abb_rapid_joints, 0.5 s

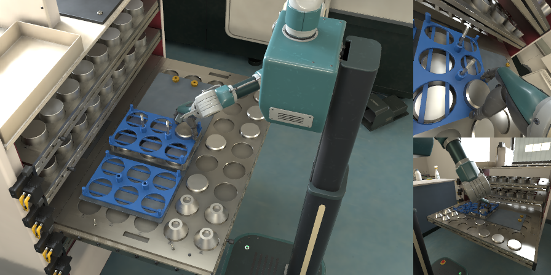R joints -2 35 -40 105 -14 -76 87, 401 -200 79, 1 0 -100, 80 -60 1, 85, tips 15 -4 124, 24 97 126, 6 97 125, -10 40 64, -21 39 57. Torso joints 814. Base. Camera -23 999 1394, 19 -66 -73, -96 -29 1
MoveAbsJ [-2.0,34.6,-39.5,105.2,-13.6,-75.7,86.9], vmax, fine, tool0;
g_MoveTo 85.3;
Set_thumb [14.7,-3.6,124.4];
Set_index [23.8,96.9,125.6];
Set_middle [6.3,96.6,125.4];
Set_ring [-9.7,39.7,64.1];
Set_little [-21.4,39.0,57.0];
Set_torso [813.9];
Set_base [0.0,0.0,0.0];

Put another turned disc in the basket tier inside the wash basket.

MoveAbsJ [-4.6,37.4,-38.0,110.8,-12.7,-79.0,88.2], vmax, fine, tool0;
g_MoveTo 85.5;
Set_thumb [14.9,-4.1,124.3];
Set_index [23.8,97.8,125.6];
Set_middle [6.2,97.1,125.4];
Set_ring [-9.7,40.0,65.8];
Set_little [-21.5,39.1,59.8];
Set_base [0.0,0.1,0.0];
